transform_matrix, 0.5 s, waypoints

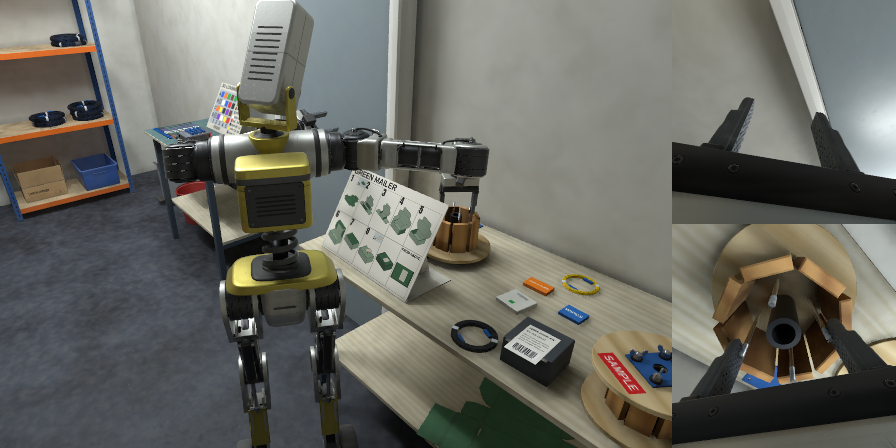R 171 -584 951, 0 0 -100, 17 99 0, 89. L 406 -206 1205, 50 -87 0, 71 41 57, 62. Base. Camera -1141 11 1620, 88 -13 -46, -16 -99 -2
right matrix: -0.985 0.173 0.004 0.171 0.173 0.985 0.000 -0.584 -0.004 0.000 -1.000 0.951; gripper: 0.089
left matrix: 0.499 0.711 0.496 0.406 0.283 0.407 -0.868 -0.206 -0.819 0.574 0.002 1.205; gripper: 0.062
base: 0.000 0.000 0.000

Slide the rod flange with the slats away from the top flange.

right matrix: -0.986 0.165 0.004 0.147 0.165 0.986 -0.001 -0.599 -0.004 0.000 -1.000 0.950; gripper: 0.079
left matrix: 0.499 0.711 0.496 0.405 0.283 0.408 -0.868 -0.205 -0.819 0.574 0.002 1.205
